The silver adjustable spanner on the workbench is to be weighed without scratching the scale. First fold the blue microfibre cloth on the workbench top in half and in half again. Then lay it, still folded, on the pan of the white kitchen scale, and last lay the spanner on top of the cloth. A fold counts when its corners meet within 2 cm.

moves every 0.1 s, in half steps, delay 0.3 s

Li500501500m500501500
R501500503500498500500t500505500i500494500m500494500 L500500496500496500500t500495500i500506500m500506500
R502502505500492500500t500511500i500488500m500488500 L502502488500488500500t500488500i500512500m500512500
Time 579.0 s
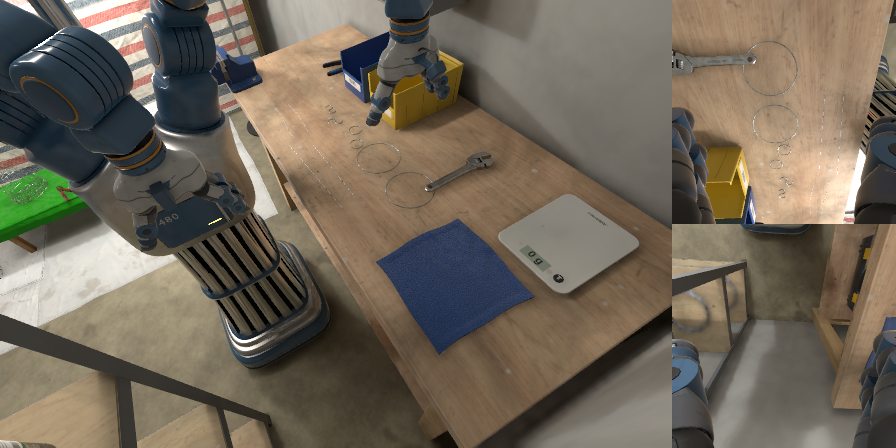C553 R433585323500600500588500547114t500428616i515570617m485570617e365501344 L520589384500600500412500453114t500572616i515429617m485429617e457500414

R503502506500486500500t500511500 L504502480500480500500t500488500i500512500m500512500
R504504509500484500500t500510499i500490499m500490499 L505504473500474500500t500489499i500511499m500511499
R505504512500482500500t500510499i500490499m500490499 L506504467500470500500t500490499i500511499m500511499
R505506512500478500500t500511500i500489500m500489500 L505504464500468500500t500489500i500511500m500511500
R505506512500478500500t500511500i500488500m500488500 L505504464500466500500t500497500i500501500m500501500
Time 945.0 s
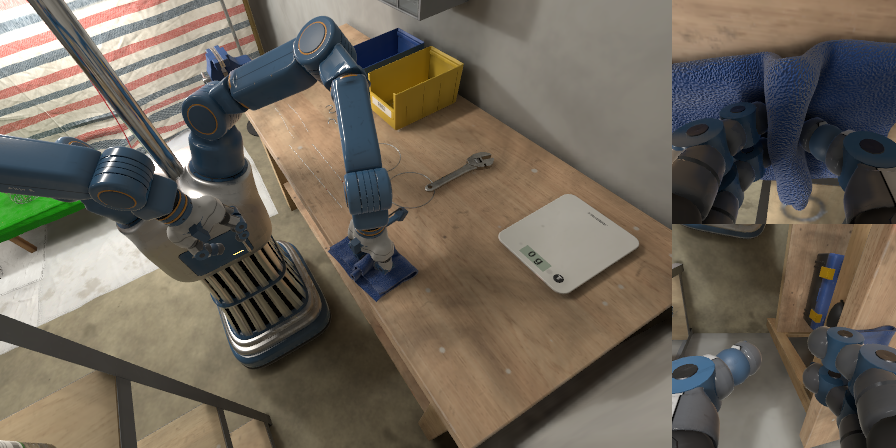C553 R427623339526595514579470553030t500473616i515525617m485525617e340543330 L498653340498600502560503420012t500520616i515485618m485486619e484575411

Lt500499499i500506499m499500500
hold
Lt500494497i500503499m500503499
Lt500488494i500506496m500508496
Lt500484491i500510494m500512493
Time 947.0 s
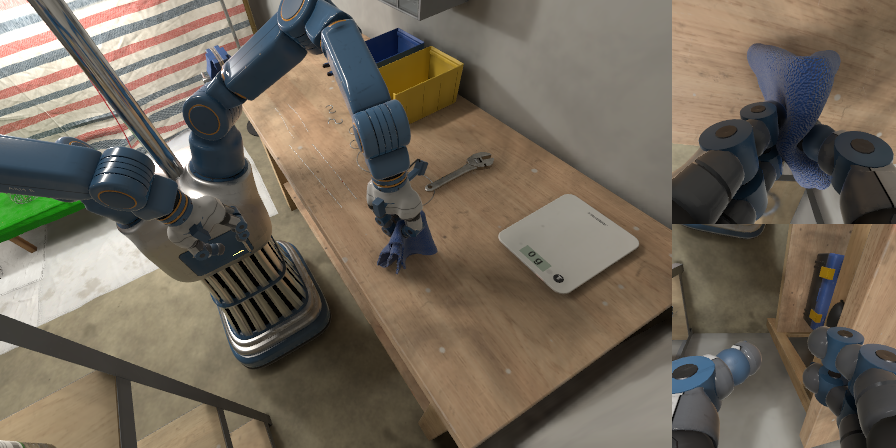C553 R427623339526595514579470553030t500473616i515525617m485525617e340543330 L516629344516598488573480435002t500517616i515493619m486492620e478561422

L536498501478490473500
L526504498479494471500
L520506497479498471500
L516508495479498471500i499510494
L512510495480498469500
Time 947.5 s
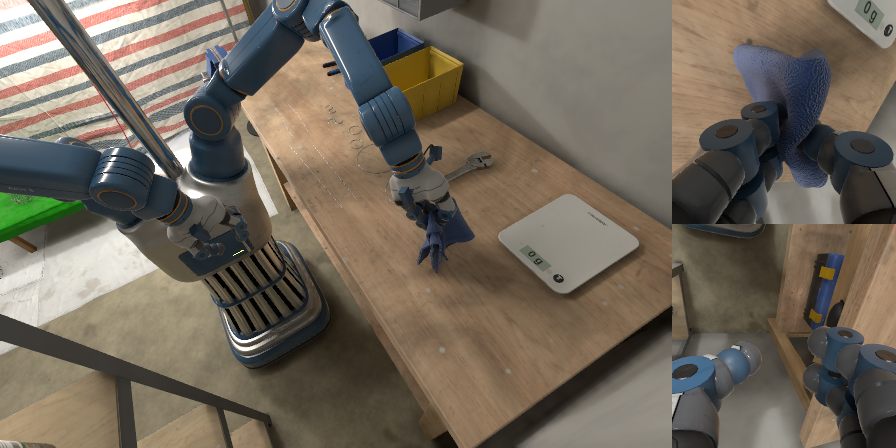C553 R427623339526595514579470553030t500473616i515525617m485525617e340543330 L530627345541587473572451452002t500518617i516493619m486492619e475557427

L510512494480500469500e505506507
L508512493479502471500e518526516
L499520502482500475500
L481530510488500480500
L467534519492500489500
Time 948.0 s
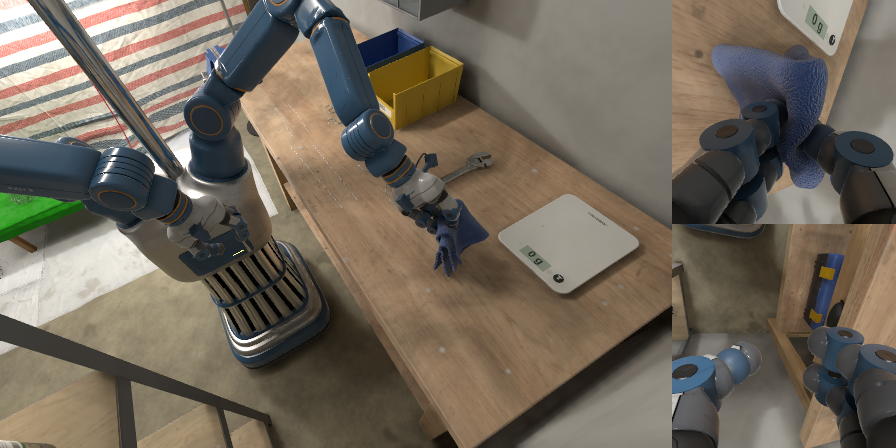C553 R427623339526595514579470553030t500473616i515525617m485525617e340543330 L533630343563566459555425463002t500518617i516494619m486493619e475557429

L459538526
L457538530501500503500
L458536528503500506500
L461534527507500508500
L462532525508500511500
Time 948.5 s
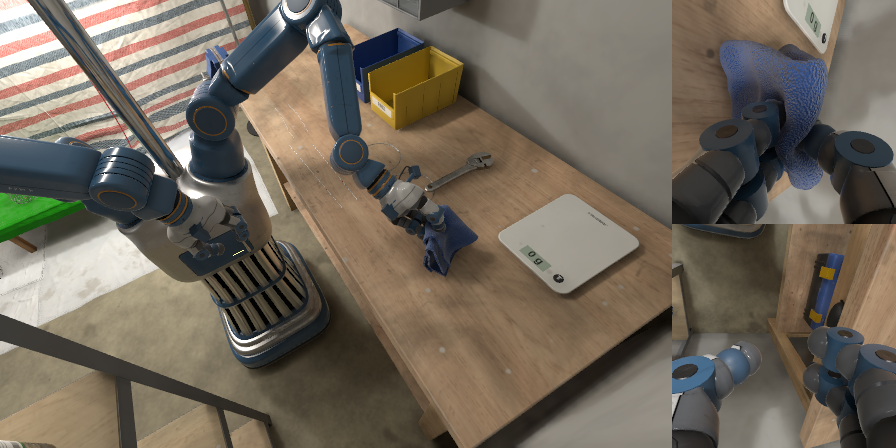C553 R427623339526595514579470553030t500473616i515525617m485525617e340543330 L526639348569556454547417470002t500518617i516494619m486493619e479563435

L466526523508500511500
L471522521506500510500
L479516514505500507500
L490508506
hold
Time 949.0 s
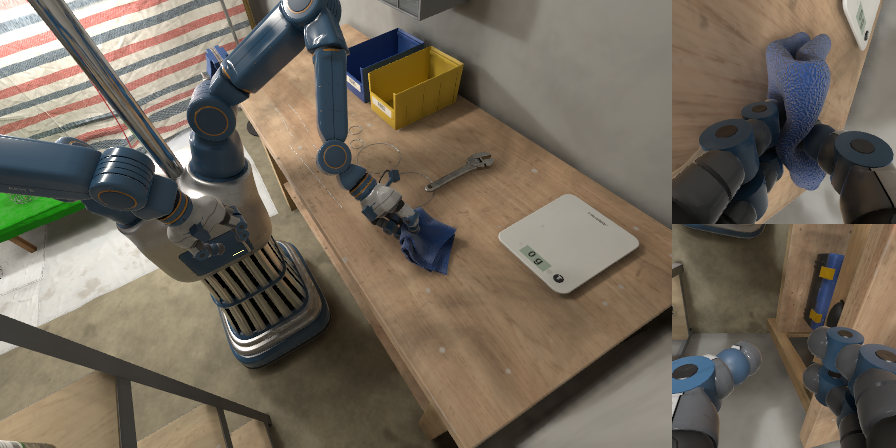C553 R427623339526595514579470553030t500473616i515525617m485525617e340543330 L516647354564564458554423465002t500518617i516494619m486493619e478562436

hold
hold
L502498501t500486491i499507495m499508495
L503496499t500495496i499497499m499498499
Lt500506499i499486500m499486499
L501496498t500510500i499483500m499483499
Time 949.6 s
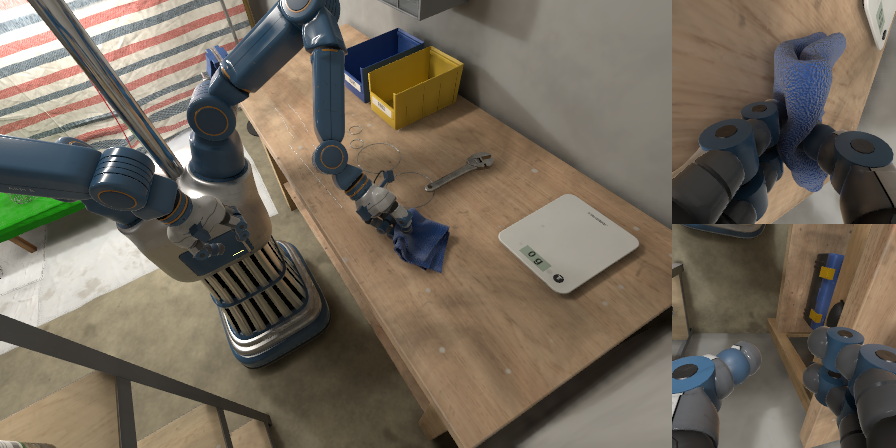C553 R427623339526595514579470553030t500473616i515525617m485525617e340543330 L514649356562566459555425464002t500518617i516493619m485493619e478562436

Lt500511500i499482499m500483498
L503496499t500509500i499485499m500485499
L503496499t500503500i500493499m500493499
L503498499i500498500m500498500
L501498498
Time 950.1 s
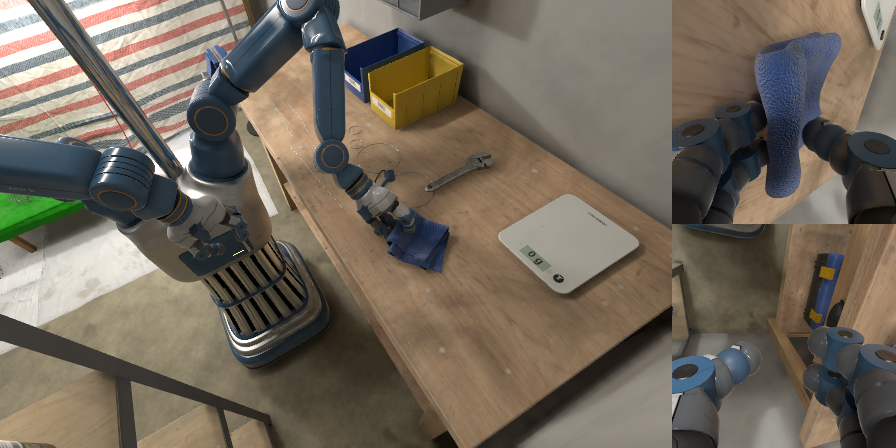C553 R427623339526595514579470553030t500473616i515525617m485525617e340543330 L515648355562566459555425464028t500527616i515476618m485476618e478561436

L501498498i500501500m500501500
hold
L500498500
hold
hold
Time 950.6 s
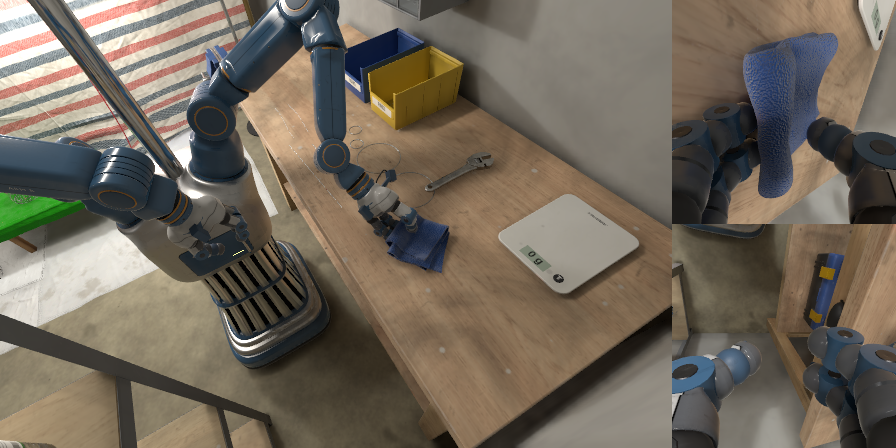C553 R427623339526595514579470553030t500473616i515525617m485525617e340543330 L515648355562566459555425464031t500527616i515474618m485474618e478561436

L503500499
L506502497
L507504495
L507504495
L506502497
L505500498
hold
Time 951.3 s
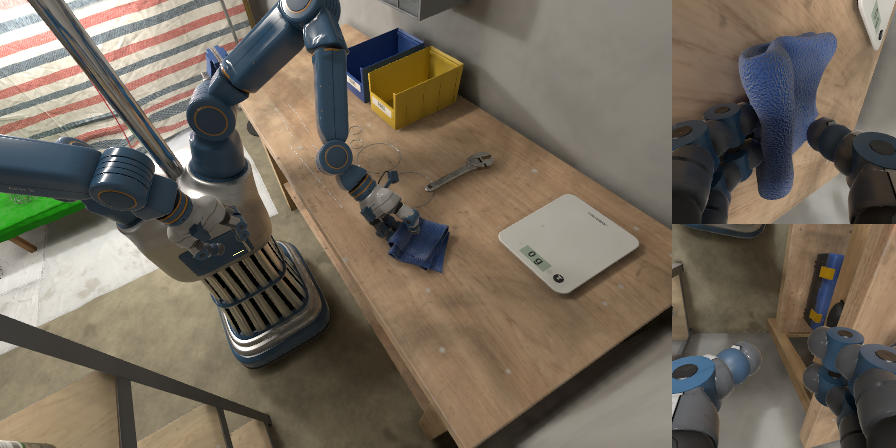C553 R427623339526595514579470553030t500473616i515525617m485525617e340543330 L517649354562566459555425464031t500527616i515474618m485474618e478562435

hold
hold
L498500504t500495500i500506500m500506500
L496500503
L496500503t500495500
L496500503t500495500i500506500m500506500
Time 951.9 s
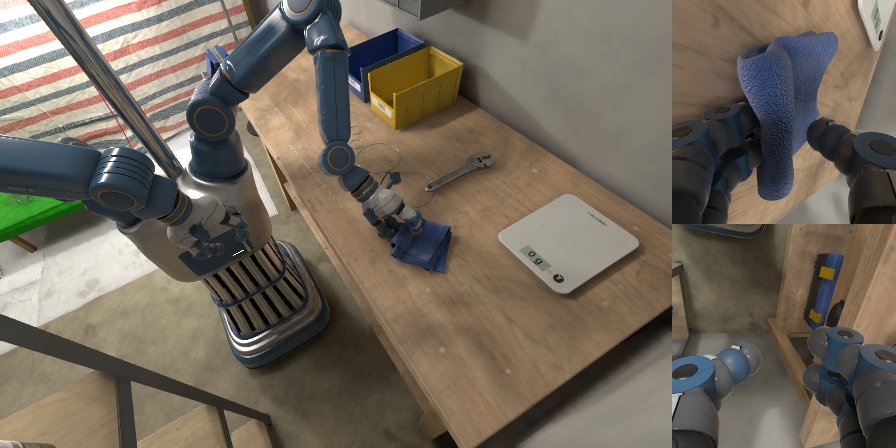C553 R427623339526595514579470553030t500473616i515525617m485525617e340543330 L517649354562566459555425464029t500527616i515475618m485475618e479563435

L495500504t500495500i500506500m500506500
L495500504t500495500i500506500m500506500
L496500503t500494500i500507500m500507500
L496500503t500494500i500508502m500508502
L495502502t500494499i500508501m500508501
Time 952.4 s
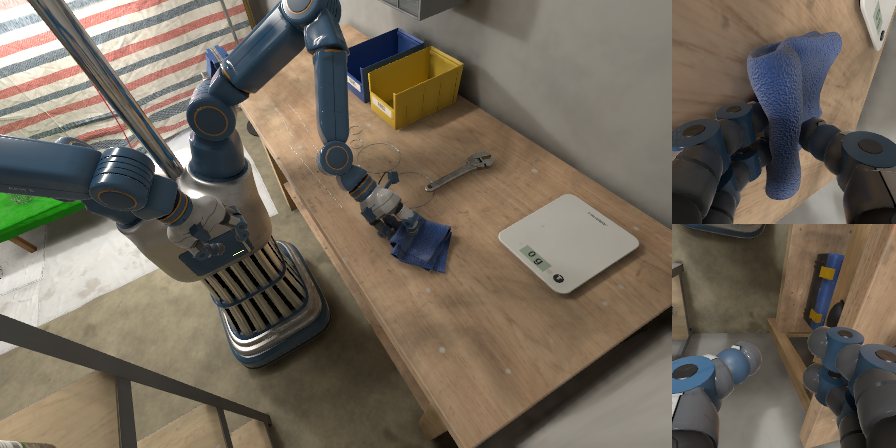C553 R427623339526595514579470553030t500473616i515525617m485525617e340543330 L516649355562566459555425464014t500520616i515483618m485482618e478562436

L495502502t500494500i500508500m500508500
L496500503t500493499i500508498m500508498
L496500503t500498499
hold
Lt500495497i501502499m500502499
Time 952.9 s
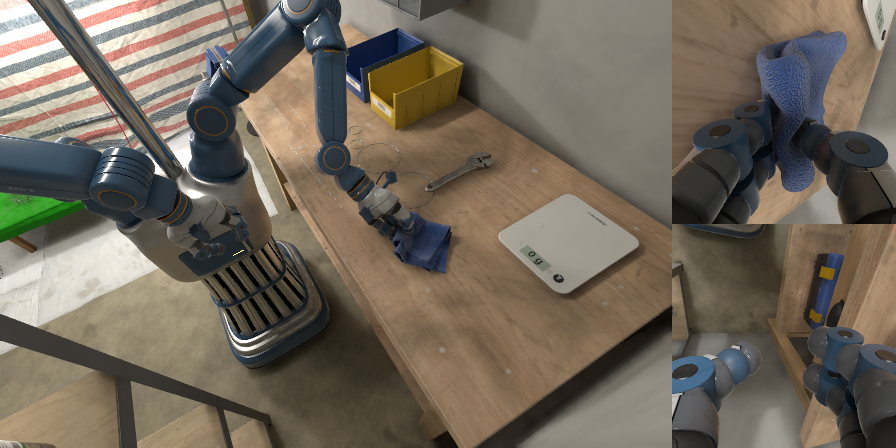C553 R427623339526595514579470553030t500473616i515525617m485525617e340543330 L515649355562566459555425464004t500515618i515488621m485488621e478562436

Lt500489495i500505498m500506498
Lt500483491i500510495m500510495
Lt500481488i500513493m500514492
hold
Li501513493
hold
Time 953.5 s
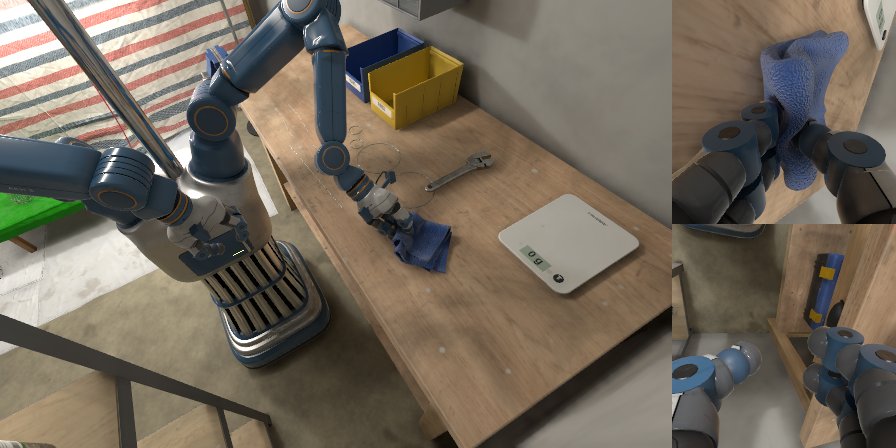C553 R427623339526595514579470553030t500473616i515525617m485525617e340543330 L515649355562566459555425464001t500515618i514491620m485491620e478562436

L500498500502500501500
L505486498505500507500
L512474495509500514500
L515462492513500518500
L515452488517502523500
L511452488519508524500
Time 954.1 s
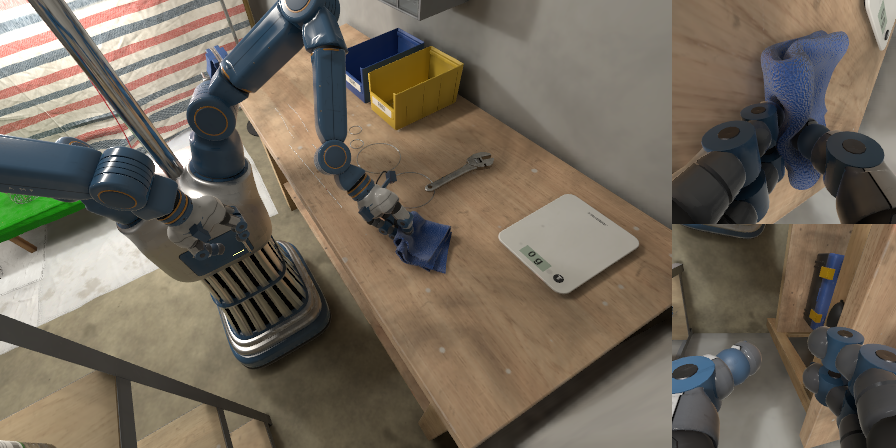C553 R427623339526595514579470553030t500473616i515525617m485525617e340543330 L516648355560570461558428462001t500515618i514491620m485492619e476558434

L503460490519512524500
L496470498520516522500
L489478499520520522500
L486484501521520520500
L483486502521522520500
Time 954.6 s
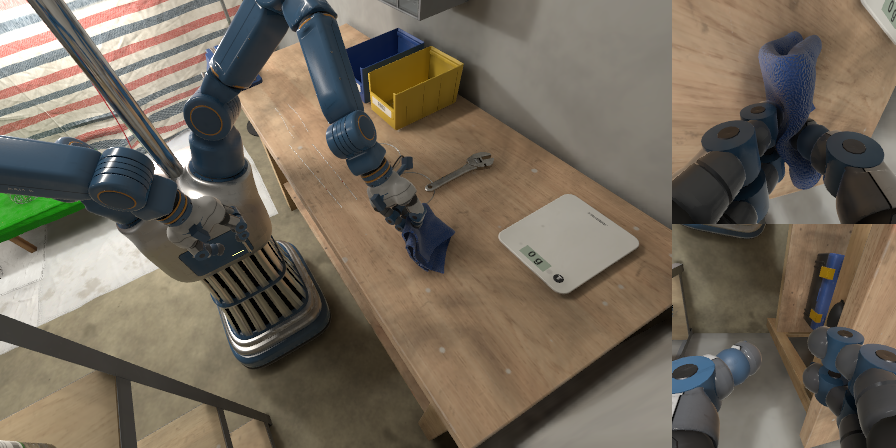C553 R427623339526595514579470553030t500473616i515525617m485525617e340543330 L519636352542586470568449447000t500514617i514490620m484492619e469549429

L483488502521522520500
L483488502521522520500
L483486502520522517500
L483488502520522517500
L486488501518522516500i501515492
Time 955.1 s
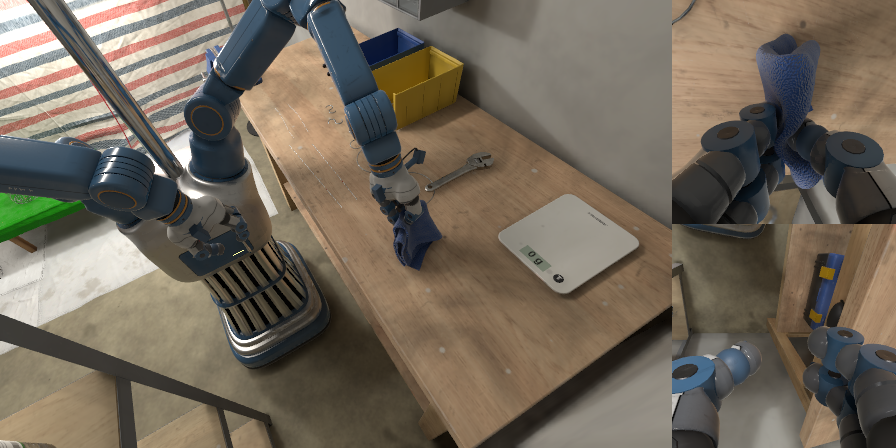C553 R427623339526595514579470553030t500473616i515525617m485525617e340543330 L515632353520596482563474427000t500513617i514490621m483492619e473554428

L487490502517518516500t500484490
L488492501514514512500
L493494501510510507500
L496496500504504505500
L499498502
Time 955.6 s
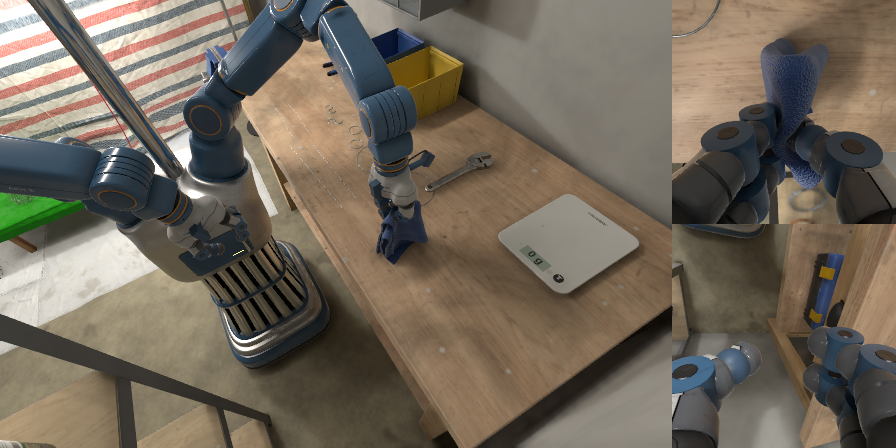C553 R427623339526595514579470553030t500473616i515525617m485525617e340543330 L511629353503600497550496413000t500512616i514489621m482492619e477559422

hold
hold
hold
hold
hold
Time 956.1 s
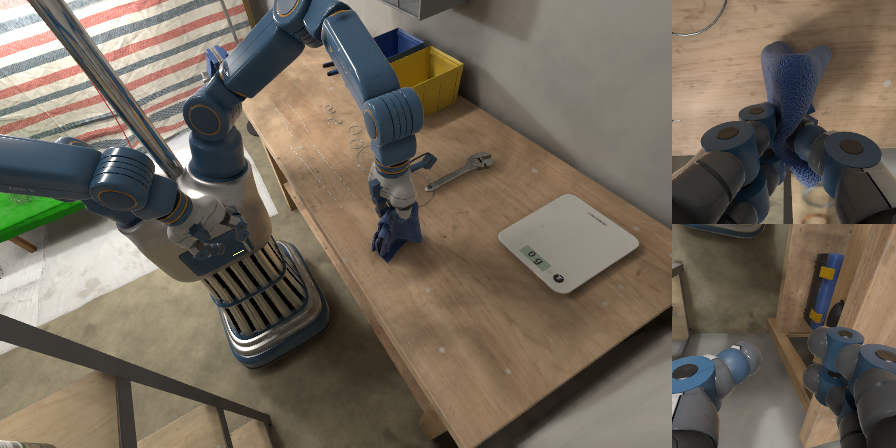C553 R427623339526595514579470553030t500473616i515525617m485525617e340543330 L510628353500600500547500412000t500512616i514489621m482492619e477559421

L498496499
L495480497500494500500
L489462494500486500500
L481460492500478500500
L476470490500472500500
L475482487500468500500
L473492486500466500500
L473498486500464500500
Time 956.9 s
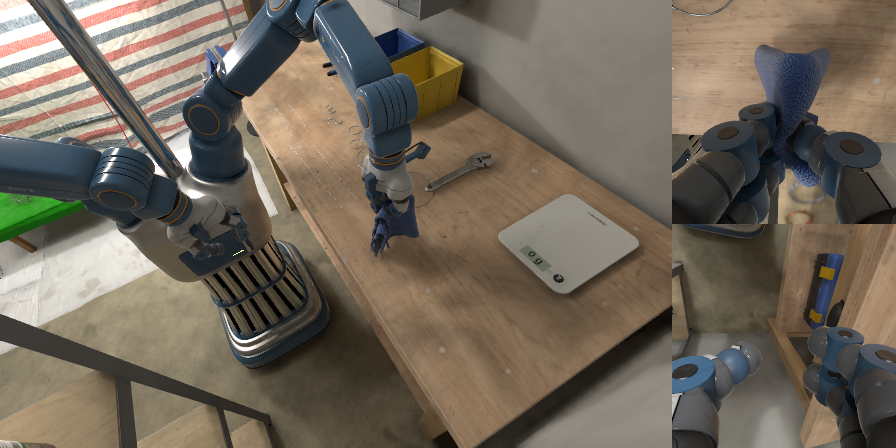C553 R427623339526595514579470553030t500473616i515525617m485525617e340543330 L507621351500600500560500420000t500512616i514489621m482492619e474555420

L473498486500464500500e495494493
L473498486500464500500e497496494
L473500486500464500500
L471500487500466500500
L471498487500466500500
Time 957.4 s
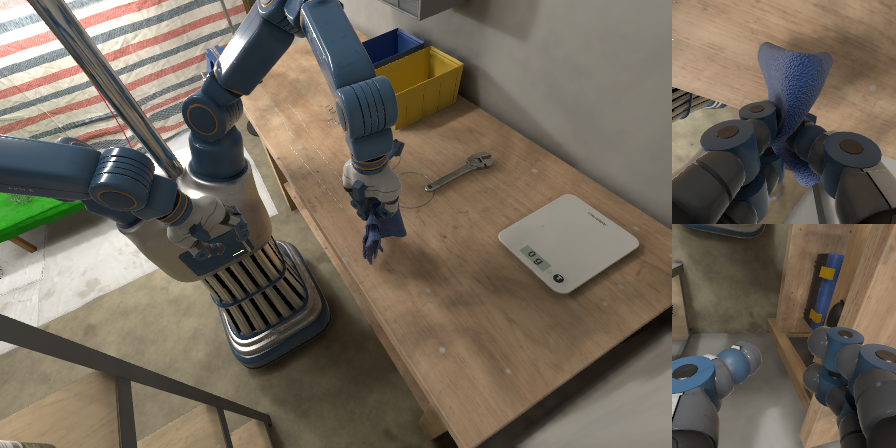C553 R427623339526595514579470553030t500473616i515525617m485525617e340543330 L500620347500600500583500445000t500512617i516490621m483492620e472553418

L473498486500464500500
L473500486500464500500
L473500486500464500500
L473498488500464500500
L471498487499464502500
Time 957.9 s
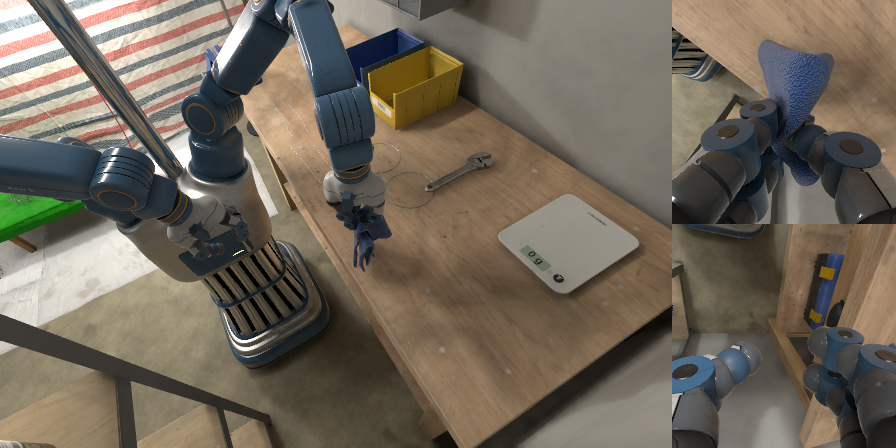C553 R427623339526595514579470553030t500473616i515525617m485525617e340543330 L492620343500600500597500476000t500512617i517491620m484491620e469550415

L472500485499464502500
L473500486500464500500
L473498486500466500500
L473498486500466500500
L473500488500464500500
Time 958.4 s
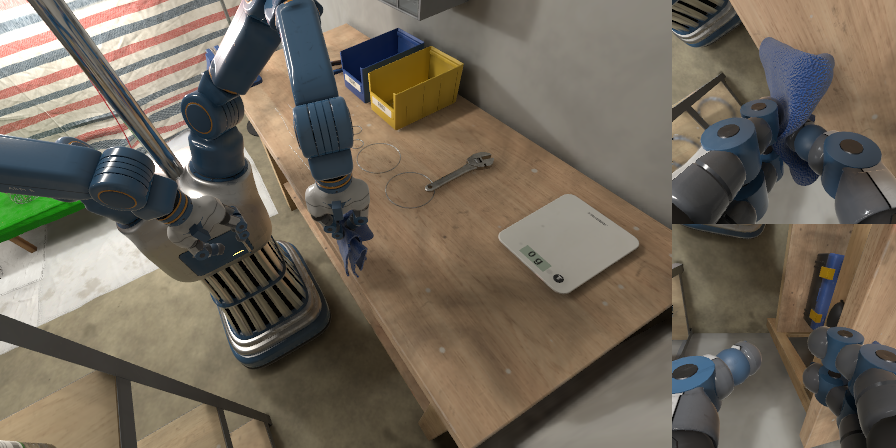C553 R427623339526595514579470553030t500473616i515525617m485525617e340543330 L485620339500600500600500510000t500512617i518491620m485491620e467548412

L474500489500466500500
L477498488500470500500
L482498491500478500500
L488500493500486500500
L495500497500492500500
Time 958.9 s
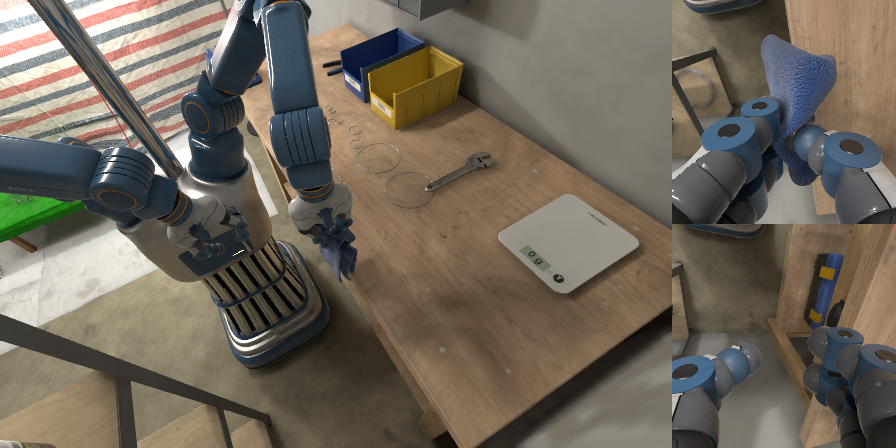C553 R427623339526595514579470553030t500473616i515525617m485525617e340543330 L478620336500600500592500540000t500512617i518492619m486491620e464546409

hold
hold
hold
hold
hold
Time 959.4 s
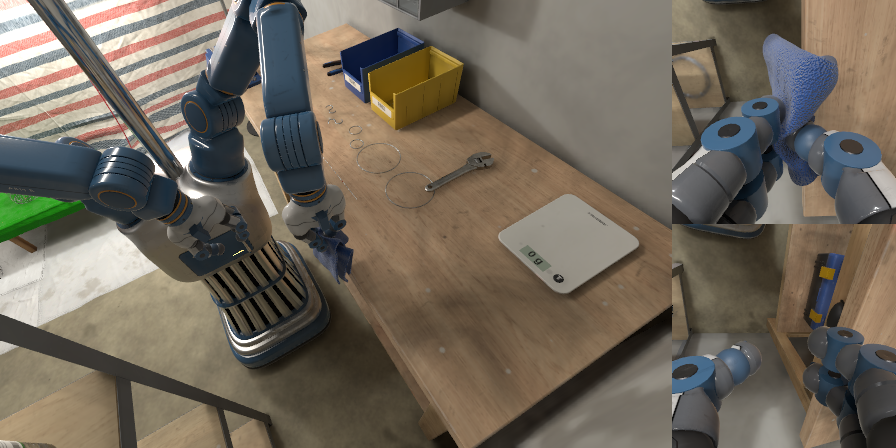C553 R427623339526595514579470553030t500473616i515525617m485525617e340543330 L476620335500600500588500547000t500512617i519492619m486491620e464546408

hold
hold
hold
hold
hold
